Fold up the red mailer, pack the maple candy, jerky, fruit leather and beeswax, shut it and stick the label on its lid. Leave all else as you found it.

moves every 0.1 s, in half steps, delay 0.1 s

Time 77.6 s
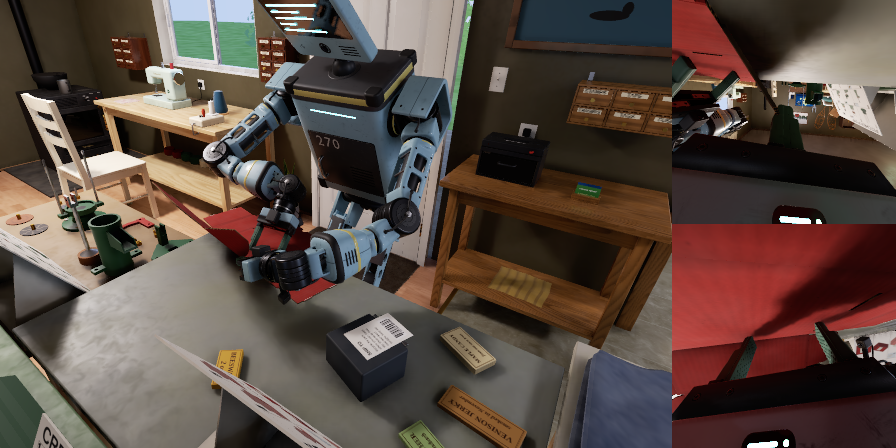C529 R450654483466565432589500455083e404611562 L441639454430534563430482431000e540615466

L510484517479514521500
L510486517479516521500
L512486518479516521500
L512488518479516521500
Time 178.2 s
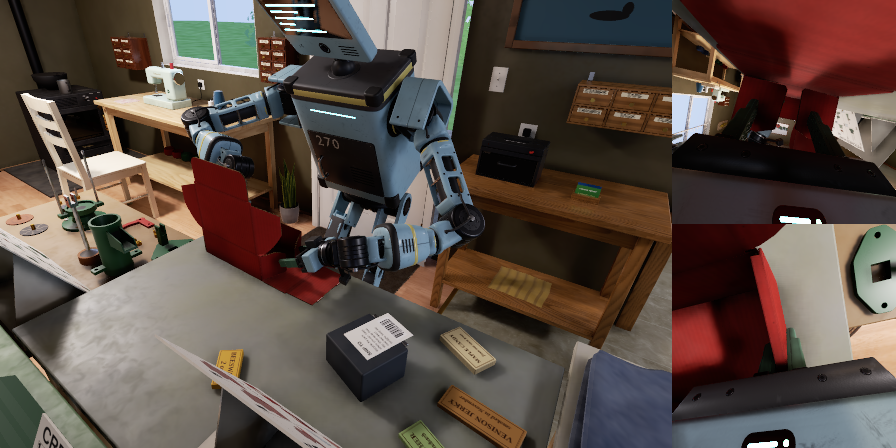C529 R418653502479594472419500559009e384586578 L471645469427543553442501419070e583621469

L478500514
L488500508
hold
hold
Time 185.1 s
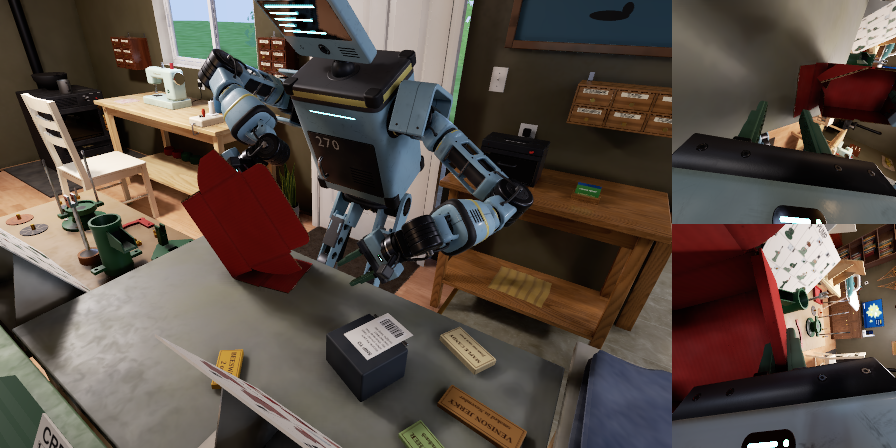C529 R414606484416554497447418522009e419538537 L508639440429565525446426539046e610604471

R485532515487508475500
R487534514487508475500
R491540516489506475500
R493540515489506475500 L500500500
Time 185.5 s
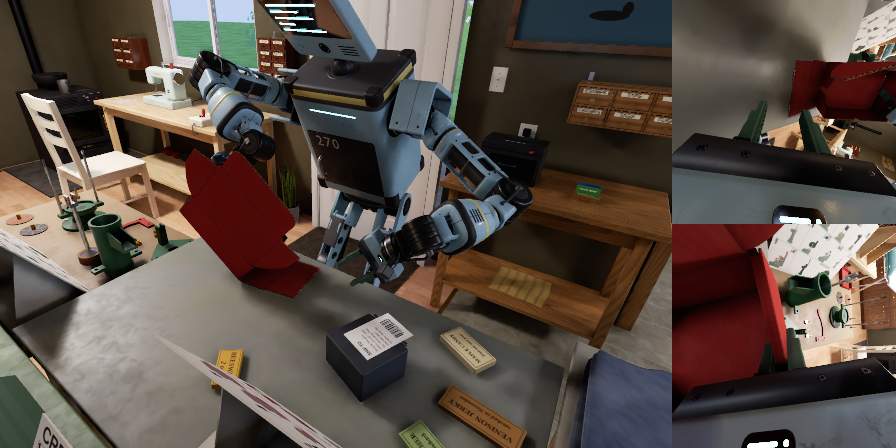C529 R411613487428569496433433532009e410540543 L508639440429565525446426539046e610604471

R494542513487506475500
R496544514487506475500
R500546515487506475500
R502550516486508476500
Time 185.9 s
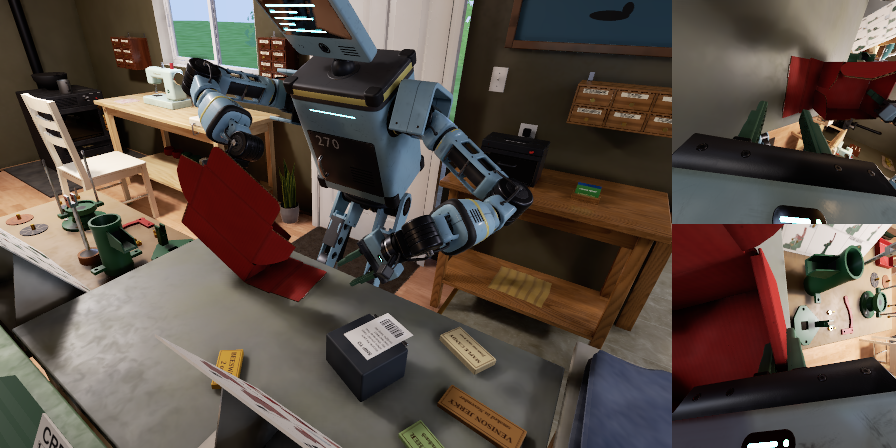C529 R410623490442581492424450541009e401545550 L508639440429565525446426539046e610604471

R504550515486508476500
R505552513485506476500e467528535
R507556514485506476500
R509558515485506476500
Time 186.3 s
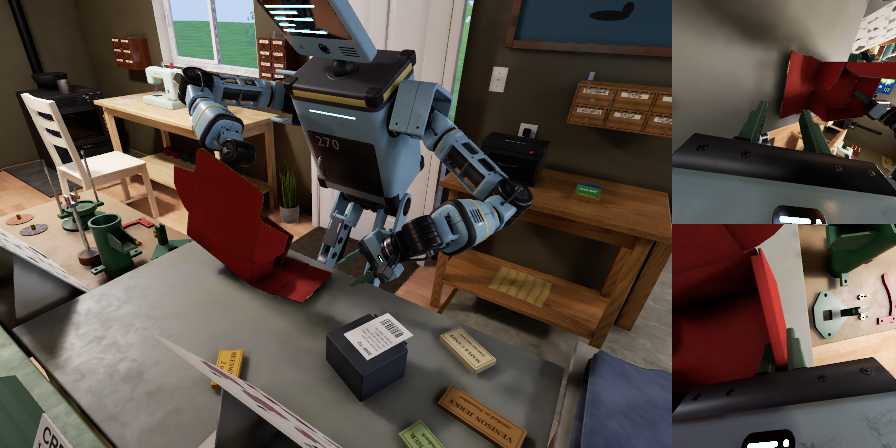C529 R411634493457589486419469550009e394552557 L509639440429565525446426539046e610604471

R512558512485506476500
R513562510485506476500
R513560510486506478500
R511546509490504483500
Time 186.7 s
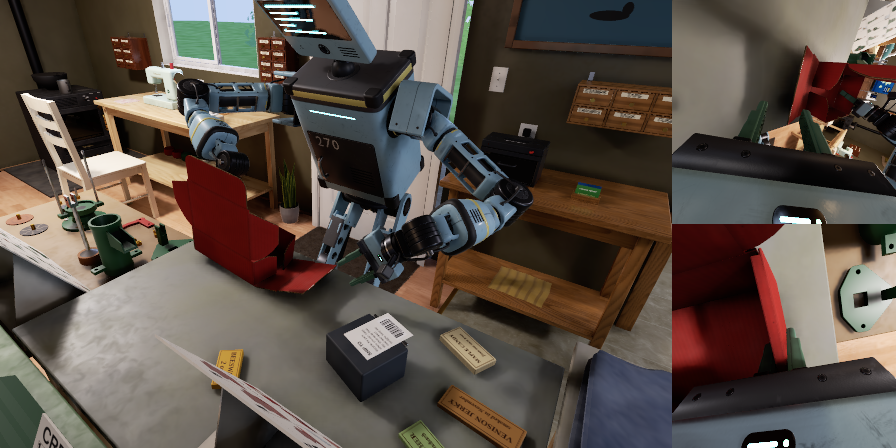C529 R413648496474593476418491557009e387561564 L508639440429565525446426539046e610604471

R507532508494502489500
hold
R501506503
hold
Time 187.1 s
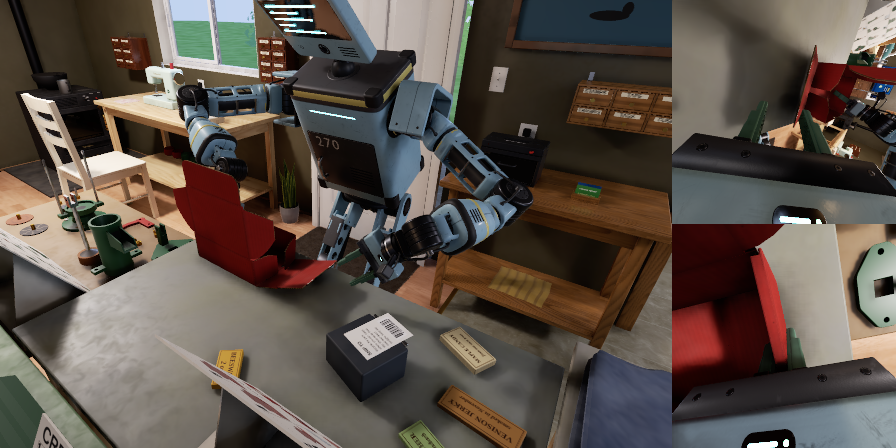C529 R414652497480594472419500558009e385567569 L509639440429565525446426539046e610604471

hold
hold
L492508499503500503468
L486516498507500510500
L480522495510500513500
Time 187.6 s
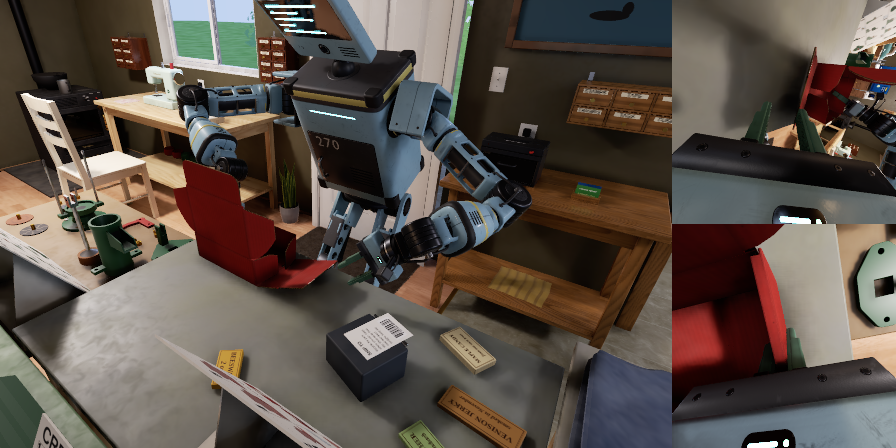C529 R415652497480594472418500558009e385567569 L507640440427563526447424538029e610605471

L476524496511500516500
L473528497511498516500
L471528500511498514500
L466522511507500510500
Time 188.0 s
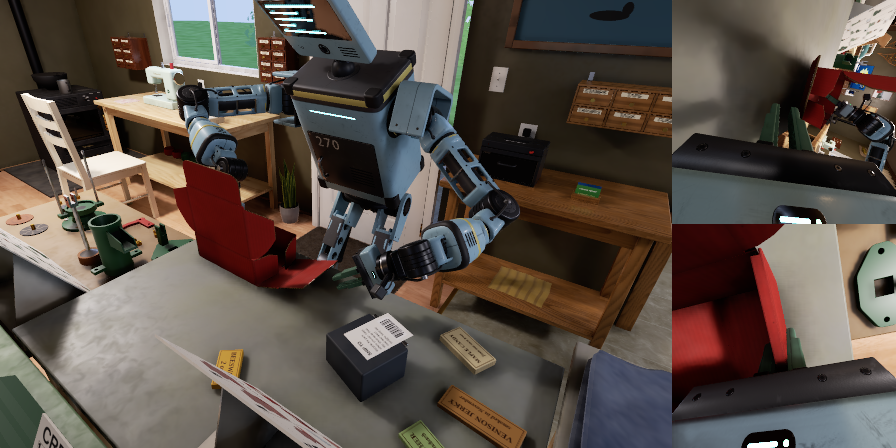C529 R415652497480594472418500558009e385567569 L502646439420552531456416531014e605612473

L462516520503500503500
L469510519
L480504511
L489502504
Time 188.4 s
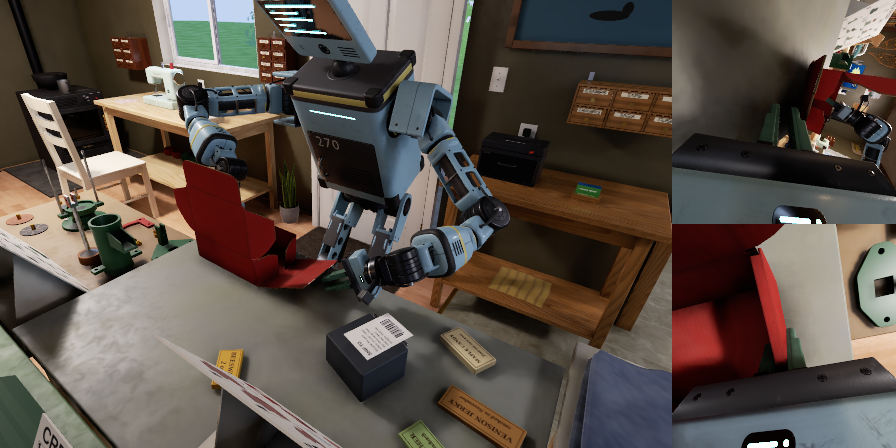C529 R415652497480594472418500558009e385567569 L495649443419549532459414529014e600618474

hold
L500500500
hold
hold
L497496501e501492498
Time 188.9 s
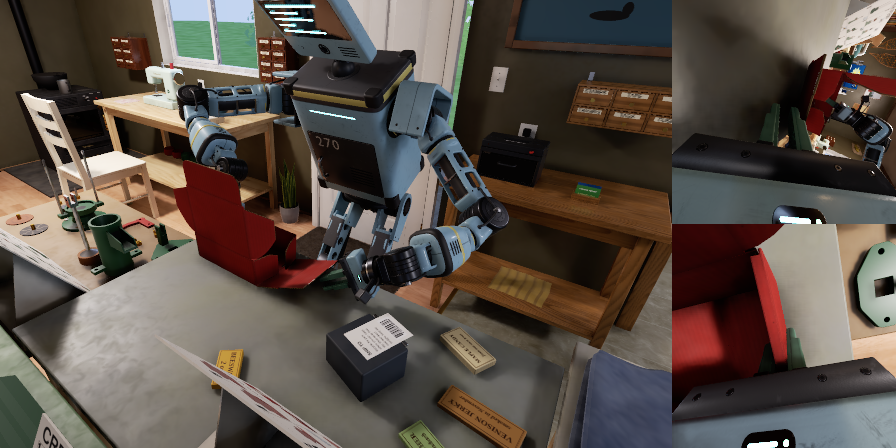C529 R415652497480594472418500558009e385567569 L495649443419549532459414529014e599618474

L495492502
L495490502
L496492505
L495490502498500499500
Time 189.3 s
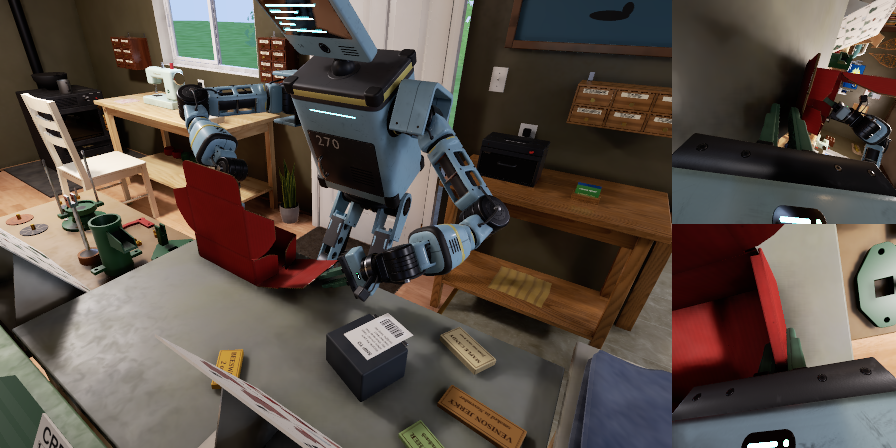C529 R415652497480594471418500558009e385567569 L494647444419549532459414529014e599617473

L495492502
L494492504
L494490504499500497500
L495490502
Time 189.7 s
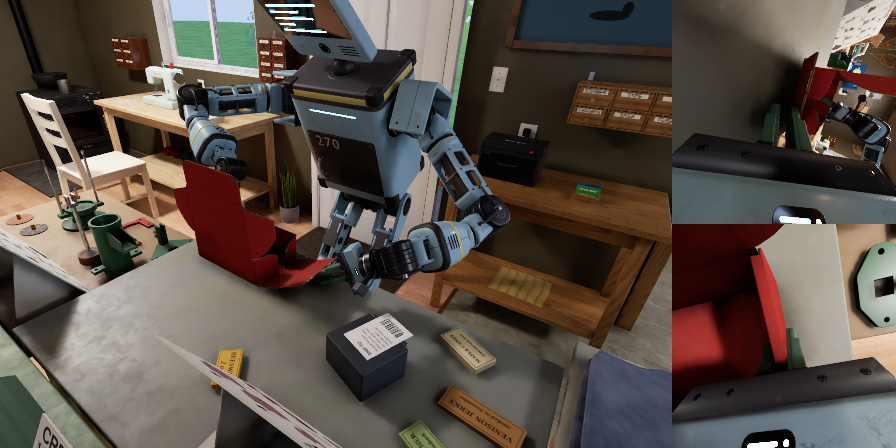C529 R415652497480594471418500558009e385567569 L493645445419550531458414529014e599616473

L495490502
L495490502
L495490502
L494490504498500499500
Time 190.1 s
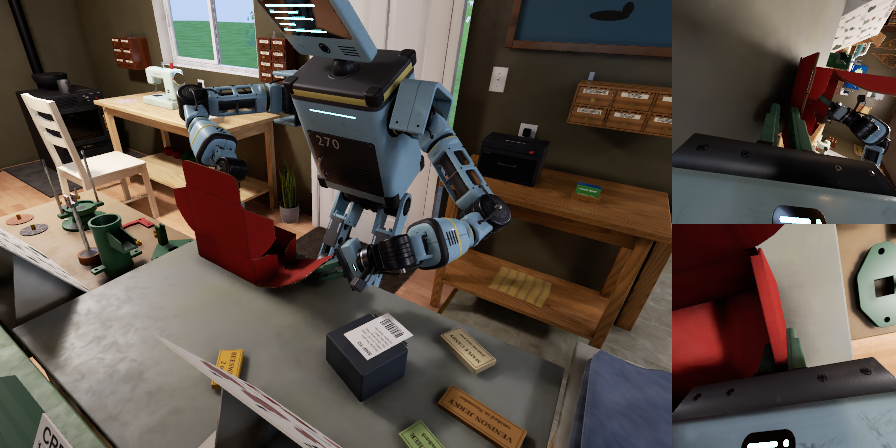C529 R415652497480594471418500558009e385567569 L492643445420551531457415530014e599615472

L494490504
L494492504
L494492504501500498500
L494492504
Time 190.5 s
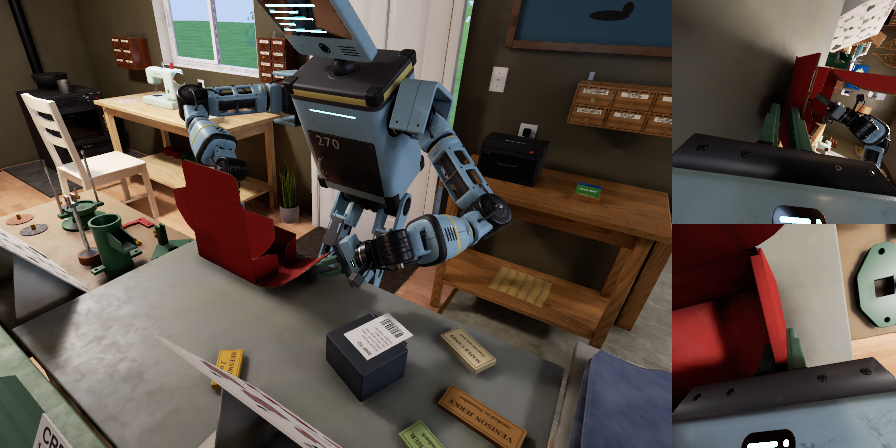C529 R415652497480594471418500558009e385567569 L491641446420552531457415530013e599615471

L491490505498500499500
L491492505
L491492505
L491492505501500498500
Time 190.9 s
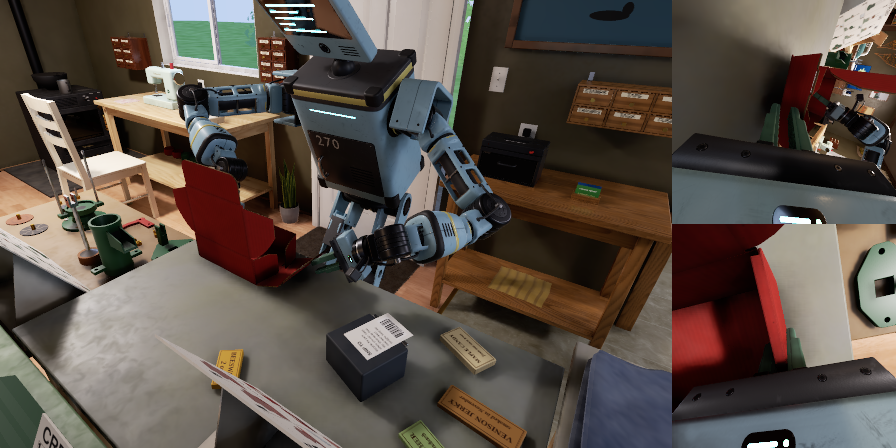C529 R415652497480594471418500558009e385567569 L489639447421553530456416531013e599614470

L491492505499500497500
L493492506
L494494504
L494494504
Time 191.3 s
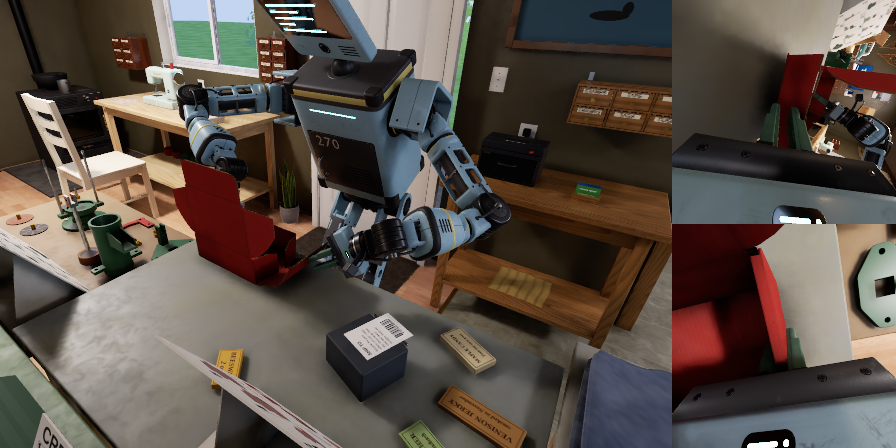C529 R415652497480594471418501558009e385567569 L488637448421554530455417532013e598613470

L494492504498500499500
L494494504
hold
hold
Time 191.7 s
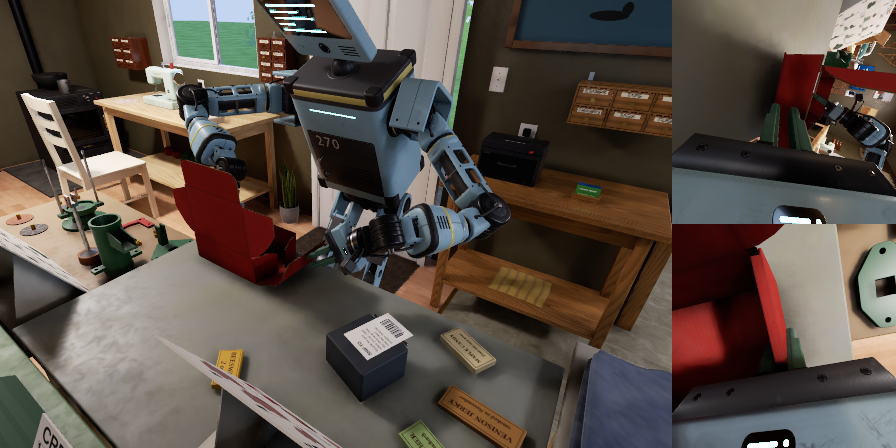C529 R415652497481594471418501558009e385567569 L487636449422555529454417532013e597613469

R500506500504502502500
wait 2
L489498506500500500487
L479498513
L477492516501500498500
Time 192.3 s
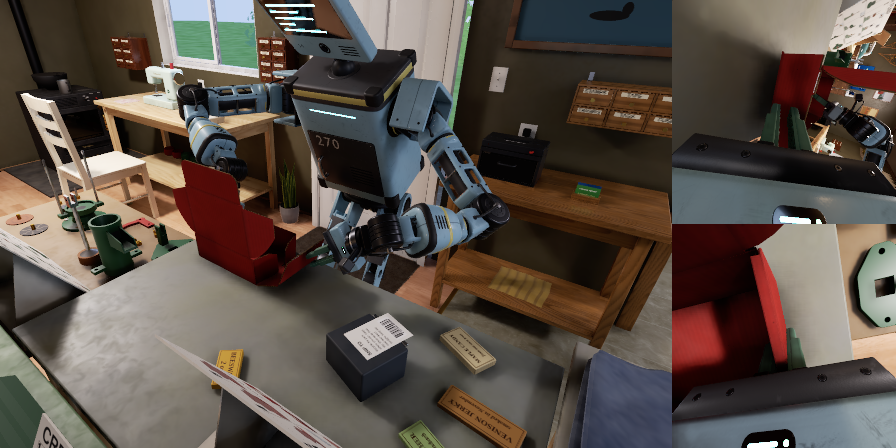C529 R415652497480594471419500558009e385567569 L485636450422555529454417532005e597613469

L480484515499500497500
L488470508495500496500
L497458501494498495500
L503452497492498494500
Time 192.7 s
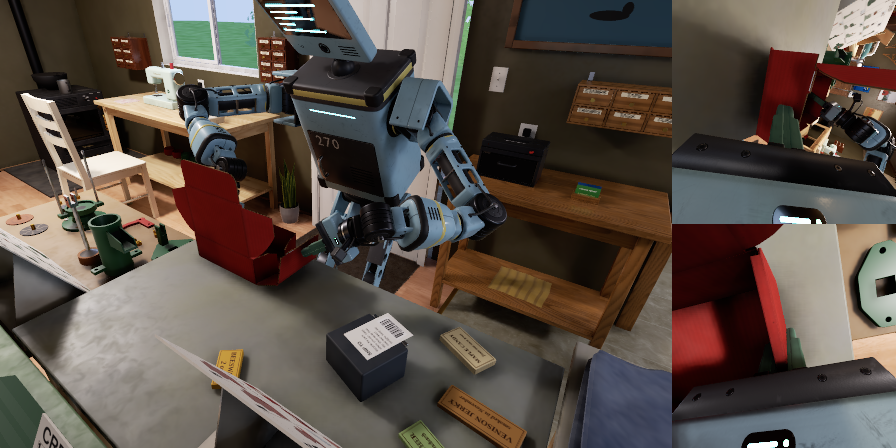C529 R415652497481594471419502558009e385567569 L482631452423558527452419534000e594613467

L503456497494498493500
L502468496496498494500
L499480497497498497500
L499490497
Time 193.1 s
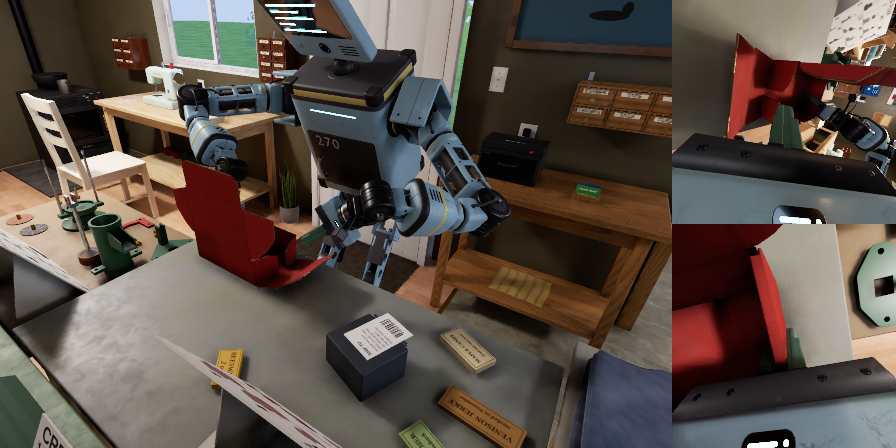C529 R415652497480594472419500558009e385567568 L483622451425562523448423537000e594608464

hold
hold
hold
L497502501503494497540
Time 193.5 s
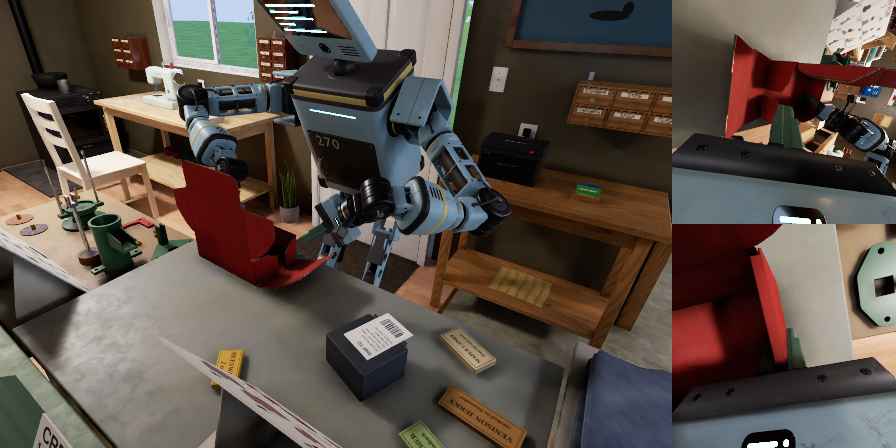C529 R415652497480594472419500558009e385567568 L483622451425562523447423537000e594607463

L497504503510488493540
L496504505515484491540
L494506504517480490540
L494506504520478489532
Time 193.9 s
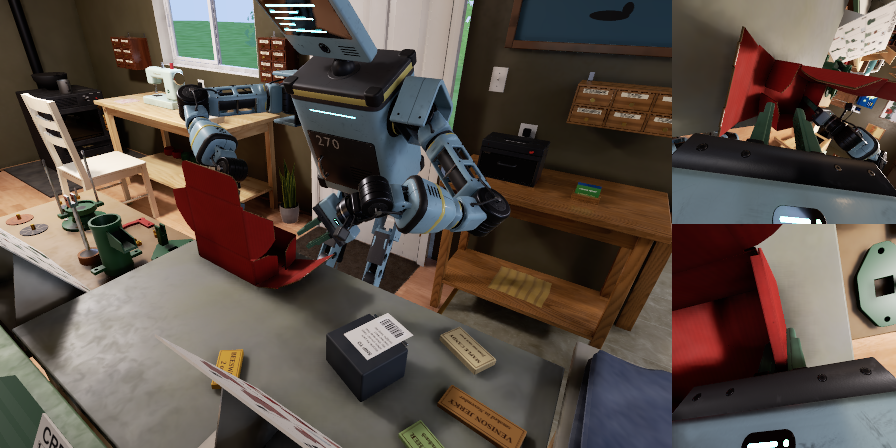C529 R415652497480594472419500558009e385567568 L482622452426564521440424525035e594607463

L494506504520478489500
L494506504517478490500
L494506504517478490500e495494496
L494506504520478489500
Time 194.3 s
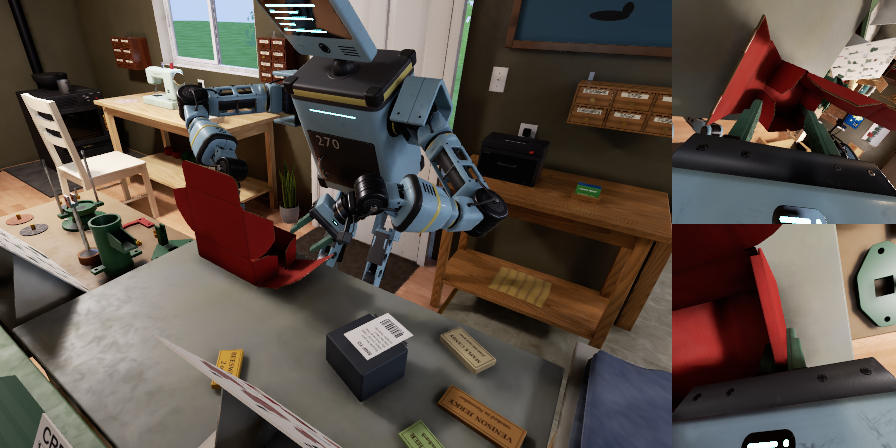C529 R415652497480594472419500558009e385567568 L481624453428567518432426503060e592608463

L495506502520478489500
L494508504520478489500
L494506504520478489500
L494506504518478488500
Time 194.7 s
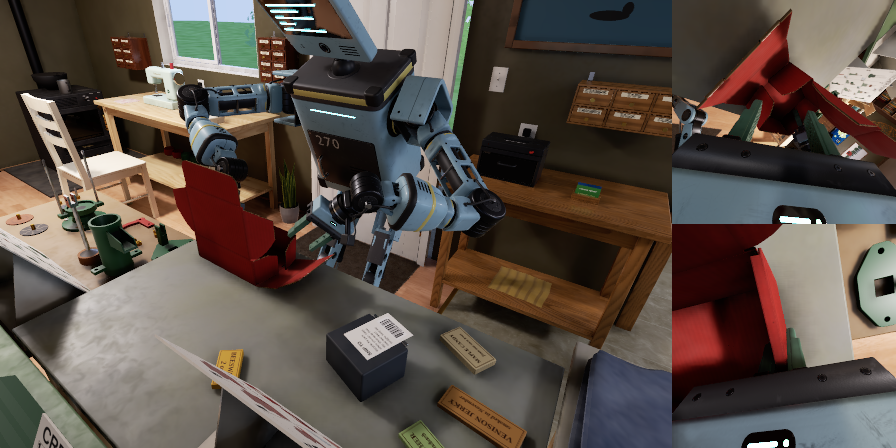C529 R415652497480594472419500558009e385567568 L480625454431570517428434480060e590607462

L494506504517478490500
L491512505517478490500
L486522507517478490500
L480538511517476492500
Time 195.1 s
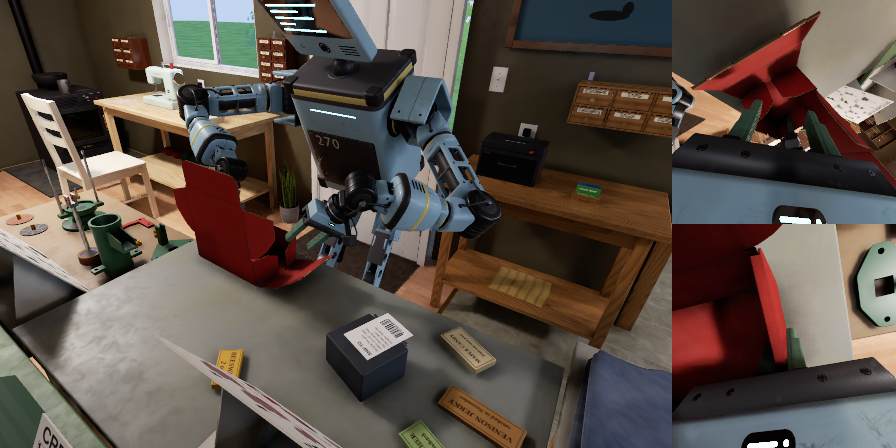C529 R415652497480594472419500558009e385567568 L478627455434573515428444459060e588608462

L474552515517474492500
L470556517516474494500
L468554518514476493500
L461546524511484496500
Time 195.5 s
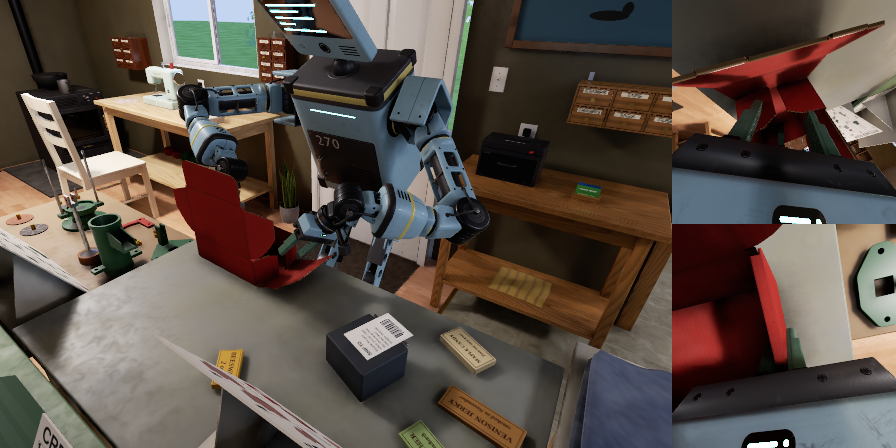C529 R415652497480594472419500558009e385567568 L472638458435575512435454439060e583614464

L456534531505492498500
L462522527
L474516519
L487514510501498498500
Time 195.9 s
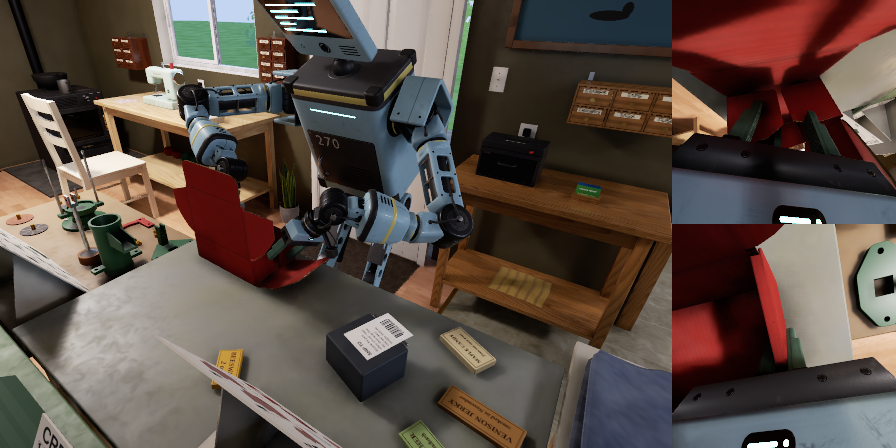C529 R415652497479594472419500559009e385567568 L464643464435575511439457434060e575620467

hold
hold
hold
hold
R501494503505500504500 L501500498
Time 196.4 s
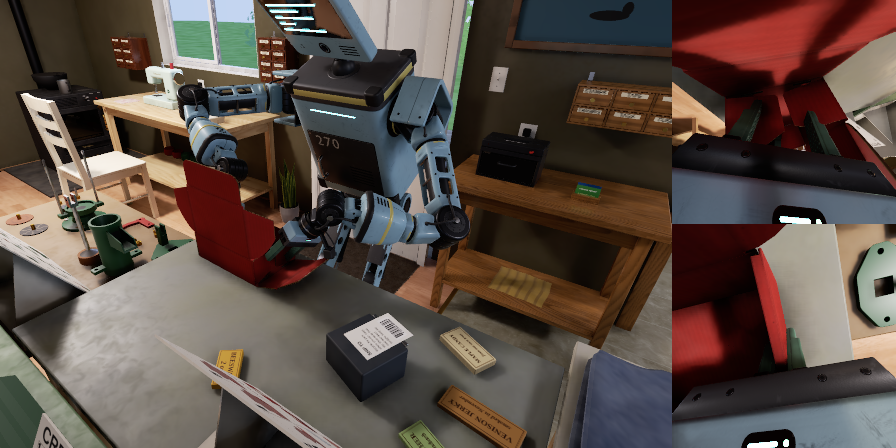C529 R415652497480594472419500558009e385567568 L463645465436576511439457433060e573621467

R502480501509500510500 L503502497
R505460498514498517500 L507502494
R508448497517498521500 L510502493
R509446495518498523500e533454451 L510500493
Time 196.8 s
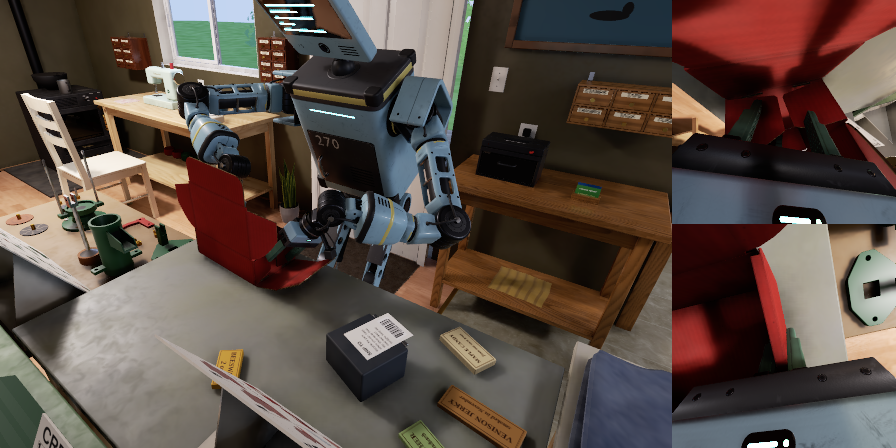C529 R415648497473593476419492558009e387563565 L464645465436576511439457433060e574621467

R509448491518500523500 L508500493
R511448490518500523500 L508502493
R514448489516500523500 L509504495
R516450488516500523500 L509502495
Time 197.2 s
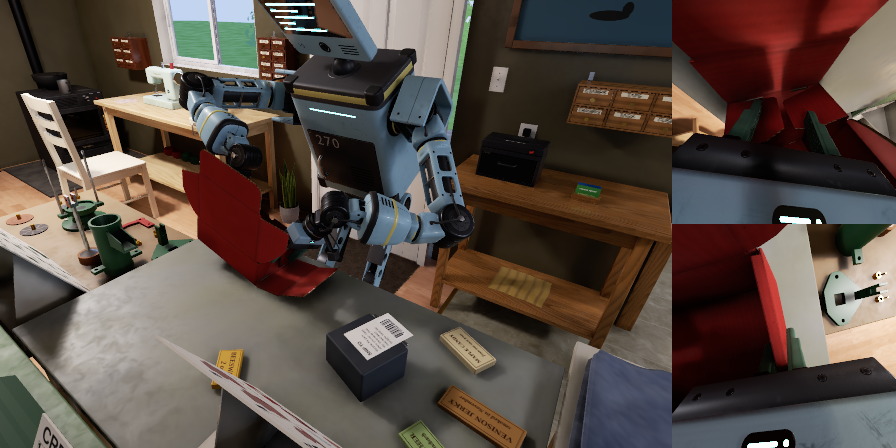C529 R417636495458590488422471556009e395554555 L466645463436576511439457433060e576620467

R520452485516500523500 L506502496
R523452484518500523500 L506502496
R526454481516500523500 L508502497
R529454480516500523500e562476453 L509502495
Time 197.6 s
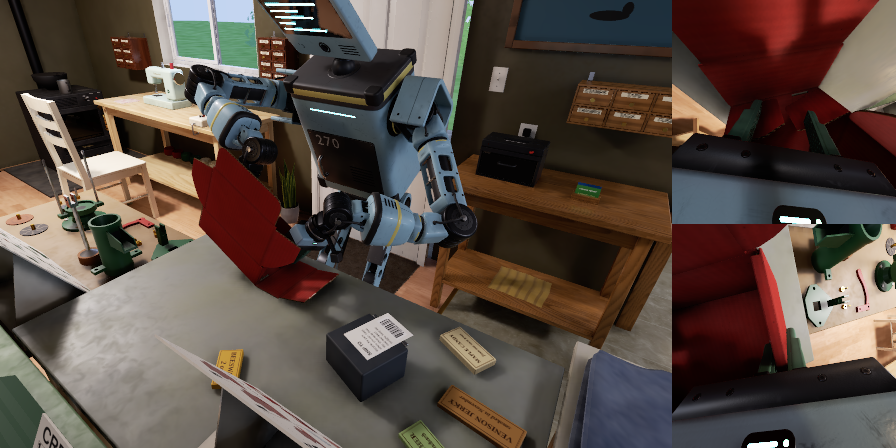C529 R421625492443582498429451551009e405548544 L467646462436576511439457433060e578620467

R529454480516500523500 L507504494e509494495
R531456479516500523500 L507504494
R534460478517500521500e581474462 L505502494
R532468477515498520500 L506506496
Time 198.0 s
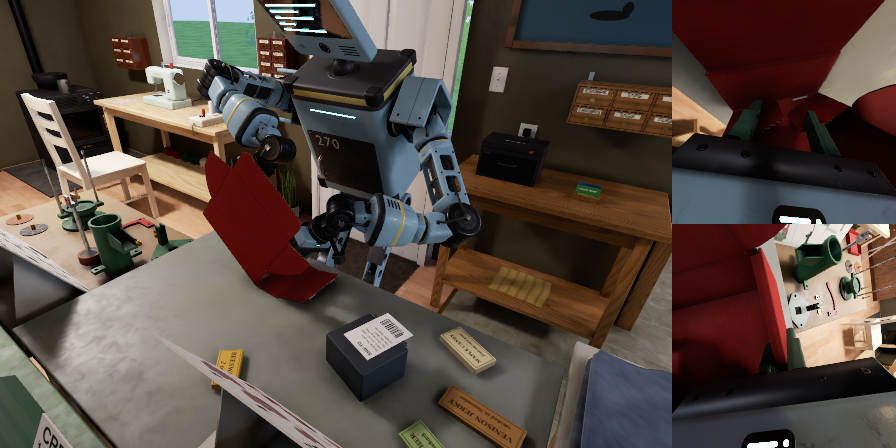C529 R428614488430570508439434544009e419544535 L469646461435576510439457433060e580619467

R529470480512498518500 L504502495
R518482488507500510500
L500502500
R500502500500498500500
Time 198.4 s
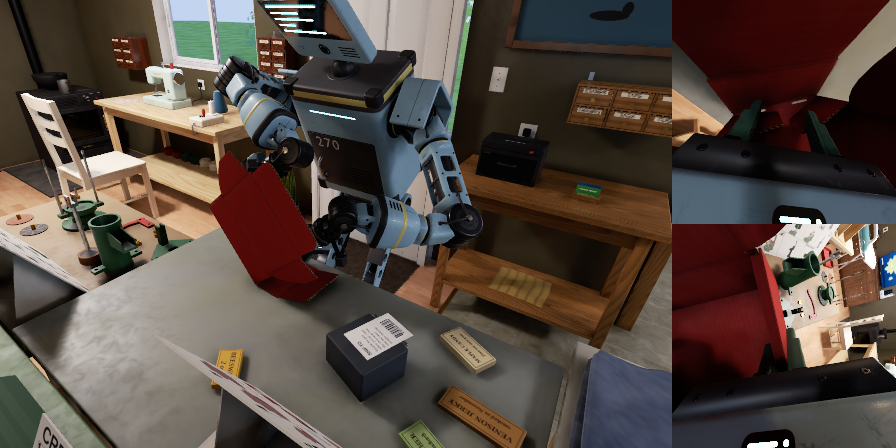C529 R434609484421560515448423538009e432542529 L470647460435576511439457433060e581619467

hold
hold
L518488488
L539474476
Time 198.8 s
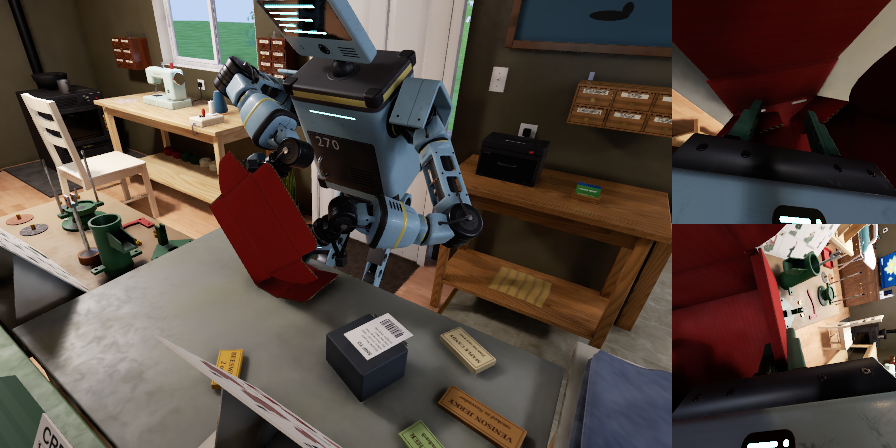C529 R433609484421560514448423538009e432542529 L470647460436576511439457433060e581619467

L546466470
L543468473
L526482481
L510496493
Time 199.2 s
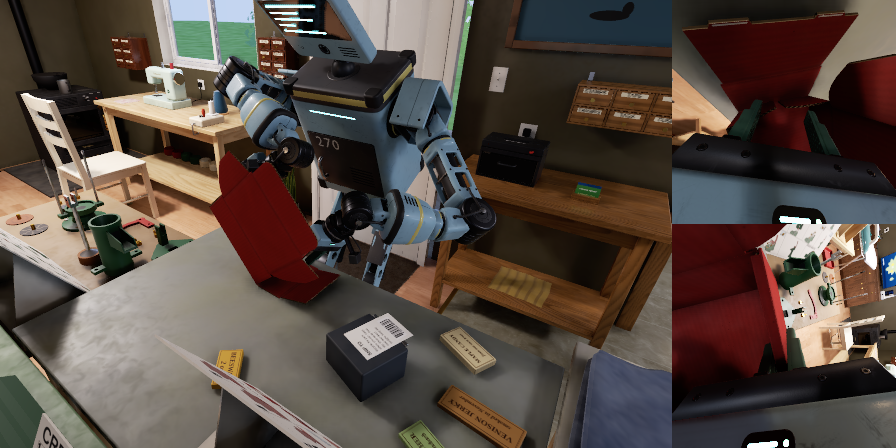C529 R434609484422561514448424538009e432542529 L479641454435576511439457433060e589614465

L500500500
hold
L500500500498502499460
L503500497493506501460
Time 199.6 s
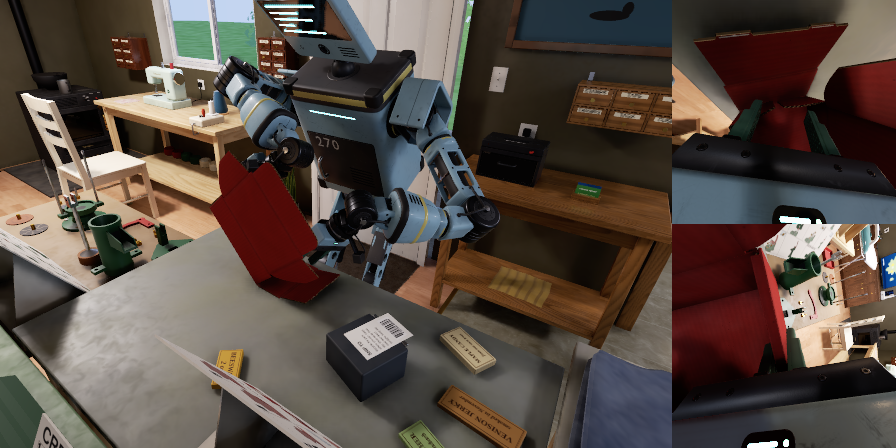C529 R434609484422561514447424538009e432542529 L480640453436576511439457433060e589614465

L505498494485510504460
L509496491480512506460
L511494490475516506500e523484504
L512494488473518507500
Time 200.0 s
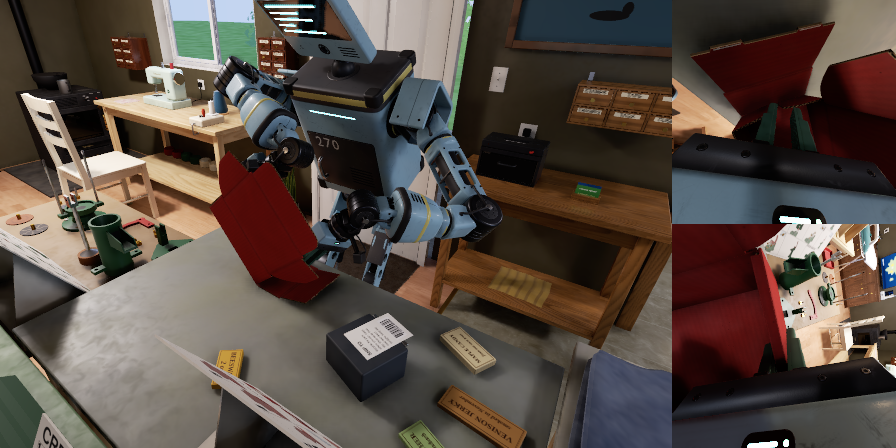C529 R434609484422561514448424538009e432542529 L481640452434575507436450442013e592613465

L513494486473518507500
R500502500 L512496488473518507500
L510492487471518507500
L512494488471518507500
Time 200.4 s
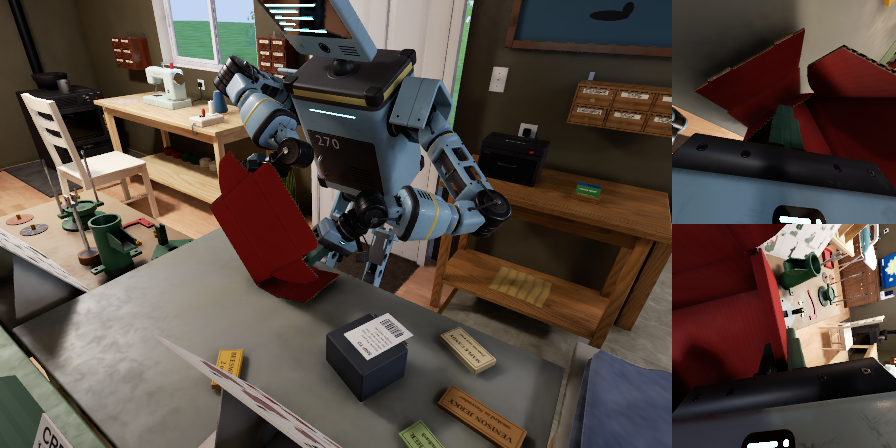C529 R433609484422560514448424537009e432541529 L484638449431572501433436464000e597609466

L511494490473518507500
L511494490473518507500
L511494490473518507500
L512494488473518507500
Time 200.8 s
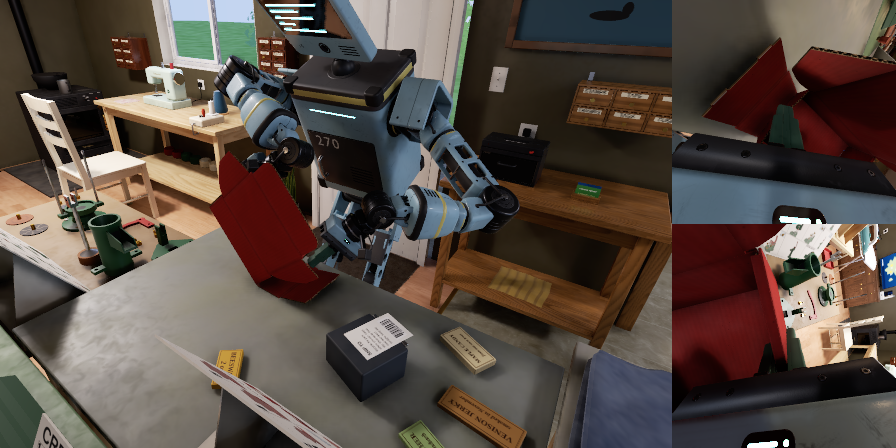C529 R434609484421560514448423537009e432541529 L487637447427568496433427488000e602607467

L509494489473518507500
L511494490473518507500
L513494490473518507500
L513492490473518507500
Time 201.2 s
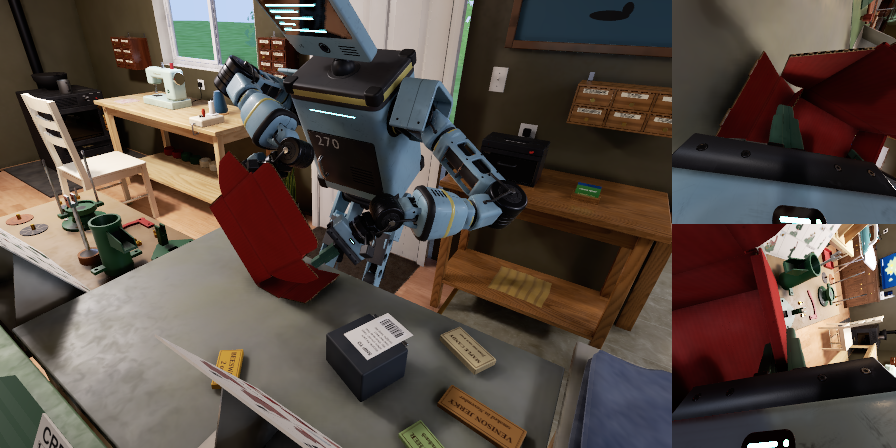C529 R434609484421560514448423537009e432541529 L489636445422562492437423514000e606604468

L510492487475518506500
L502490470481512509500
L493488451487504510500
L485500436495500506500
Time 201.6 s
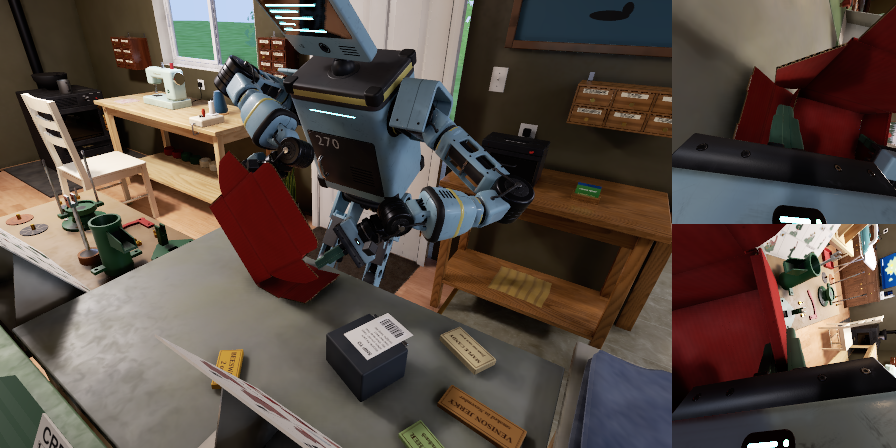C529 R434609484421560514448423538009e432541529 L491634440418556491445424535000e610601469

L480514432498498504500
L481518445
L486514463
L493508482
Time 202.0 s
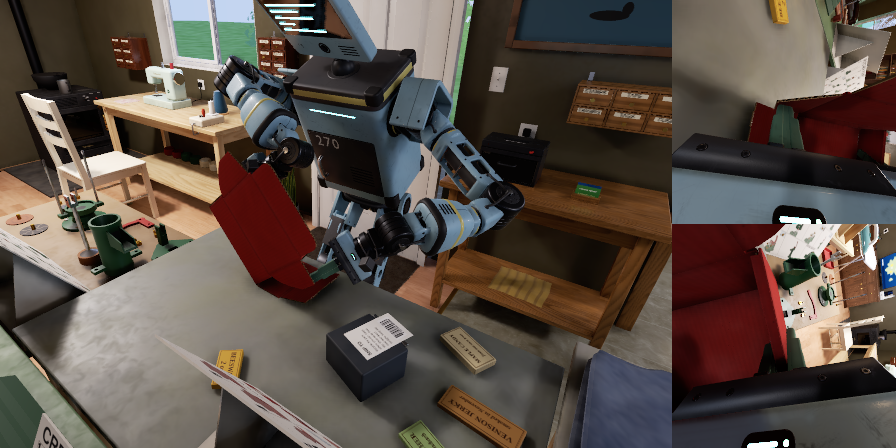C529 R434609484421560514448423537009e432541529 L487635427416553489448423537000e603605467

hold
hold
hold
hold
R491498500501496503500 L497500507500498500500
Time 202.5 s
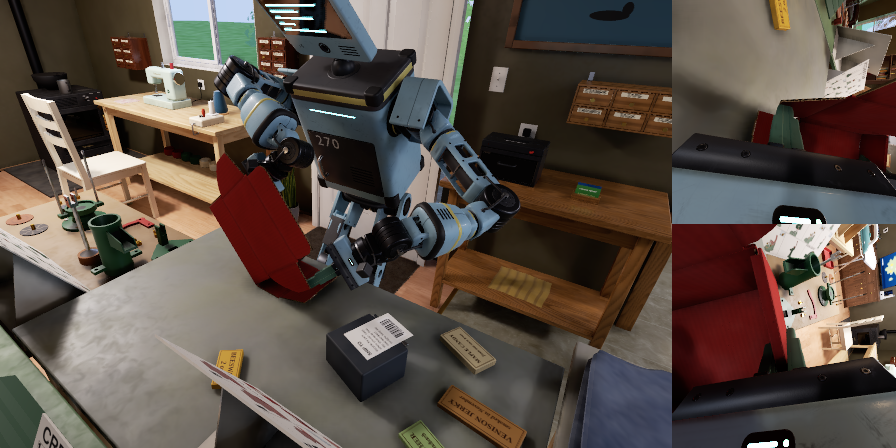C529 R434609484422560514448423538009e432541529 L486636425416553489447424537000e601606466

R480498500503494503500 L489502515500494500500e501496498
R472494499504492506500 L485506519500492500500
R469490497506488507500 L482510520500490500500
R470488498507488510500 L483514523500488500500
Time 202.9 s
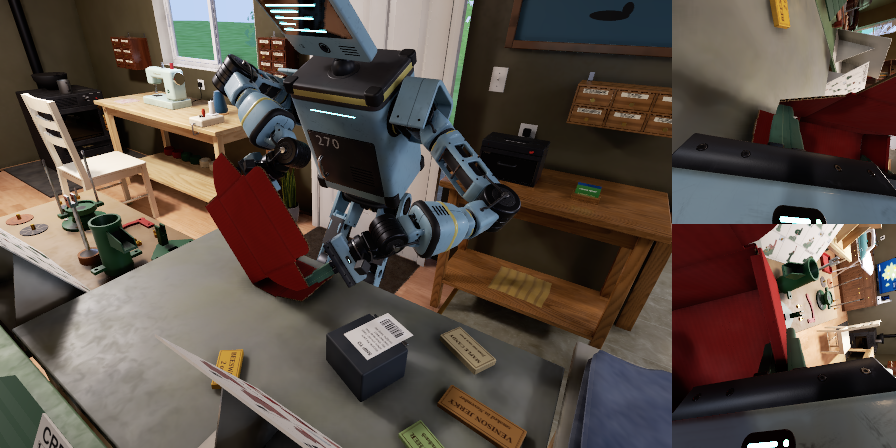C529 R430608484420559512448422535009e431541530 L484637427416553486446424535000e601606466

R475488498506488511500 L485514524500488500500
R475486498506488511500 L484516526500488500500
R475486498506488511500 L484518526500488500500
R479486497506488511500 L483520528500488500500
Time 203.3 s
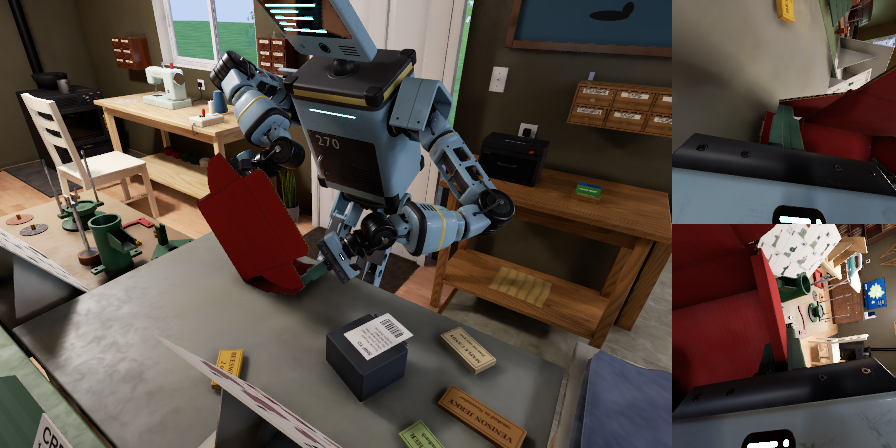C529 R424605483415553507451417527009e429538532 L481640433418553478443424530000e599611469

R482486496507488514500 L484520526500488500500
R484488497507488514500e510486502 L484518526500490500500
R486490498505488513500 L485518524500490500500
R489492500504490511500 L487514520499492502500
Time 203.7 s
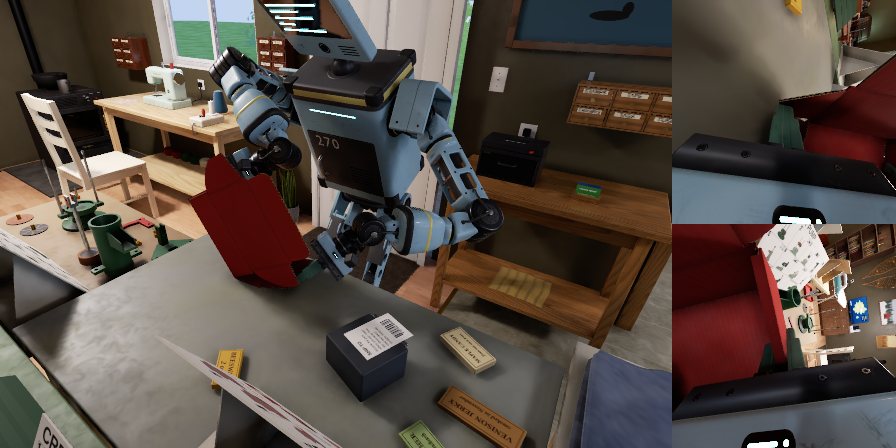C529 R420602482411545502456412519009e430536533 L477644439420553472440424525000e596620474

R494494499503492508500 L488510517499494502500
L493506510
hold
R500498500
